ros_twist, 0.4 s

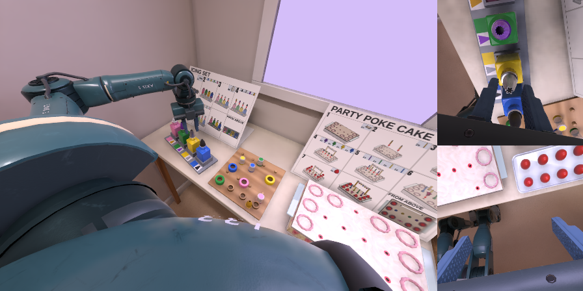R 300 -361 293, 0 0 -100, 0 -100 0, 110. L 390 424 148, 0 0 -100, 86 -51 0, 33. Base. Head 38 46. Camera 93 50 534, 55 43 -72, 62 -79 0

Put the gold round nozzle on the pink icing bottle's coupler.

right_twist: {linear: {x: 0.000, y: 0.000, z: 0.000}, angular: {x: 0.00, y: 0.00, z: 0.00}}
right_gripper: {position: 0.110}
left_twist: {linear: {x: -0.033, y: -0.178, z: 0.090}, angular: {x: 0.00, y: -0.01, z: 0.51}}
left_gripper: {position: 0.032}
cmd_vel: {linear: {x: 0.000, y: 0.000}, angular: {z: 0.000}}
head: {pan: 0.00, tilt: 0.00}
